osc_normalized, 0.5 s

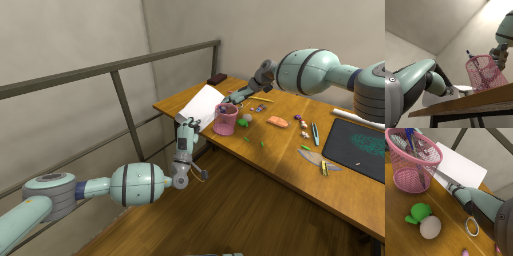R 695 -227 742, -3 -10 -99, 43 90 -10, 29, tips 55 104 74, 27 143 97, 5 153 103, -17 145 98. L 600 -47 773, 89 -45 -7, -19 -22 -96, 0, tips 12 -38 126, 17 -51 125, 6 -44 70, -10 -40 63. Camera 130 -4 1124, 78 -3 -62, -4 -100 0

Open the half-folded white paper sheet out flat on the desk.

[0.000, 0.000, 0.000, 0.000, 0.000, 0.000, 0.48, 0.000, 0.000, 0.000, 0.000, 0.000, 0.000, -0.007, -0.004, -0.009, 0.000, 0.000, 0.000, 0.000, 0.001, -0.027, 0.000, 0.000, 0.000, 1.00, 0.000, 0.000, 0.000, 0.000, 0.000, 0.000, 0.000, 0.000, 0.000, 0.000, 0.000, 0.000]
